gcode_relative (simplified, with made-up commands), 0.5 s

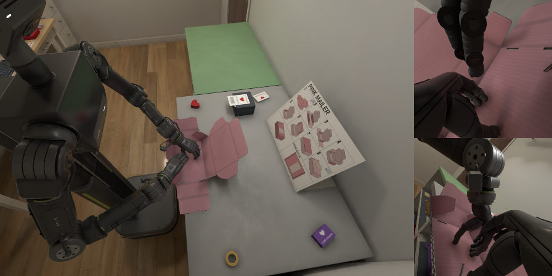R 349 -71 77, 27 41 -87, 49 72 49, 73, tips 12 -3 105, 18 83 105, 3 83 105, -11 83 102, -23 82 89. L 402 -2 15, 0 -1 -100, -91 42 -1, 39, tips 12 -13 105, 18 -65 106, 4 -65 105, -11 -66 102, -23 -68 92. Base. Camera 443 -480 867, 6 56 -83, 99 -14 -3

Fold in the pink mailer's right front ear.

T1 G91 G1 X4.3 Y-52.7 Z35.9 A3.9 B-2.9 C-4.2 S73.8
T1 M100 (thumb) 0.1 -1.5 -0.2
T2 G91 G1 X0.0 Y0.0 Z0.0 A0.0 B0.0 C0.0 S43.9
